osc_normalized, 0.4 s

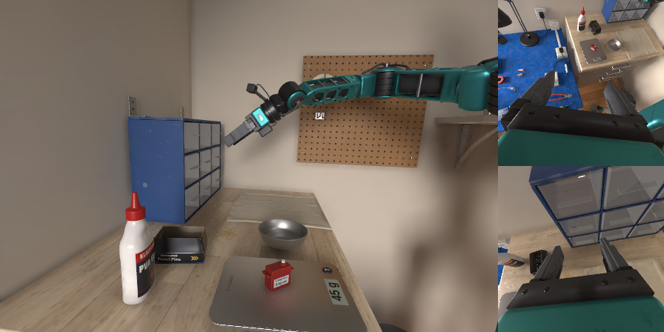R 337 -748 242, 56 -56 -61, -71 -71 0, 70. L 366 7 426, 30 -68 -67, -93 -37 -4, 94. Camera 708 -178 282, -60 -78 -17, -80 60 3

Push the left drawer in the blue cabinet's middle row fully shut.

done
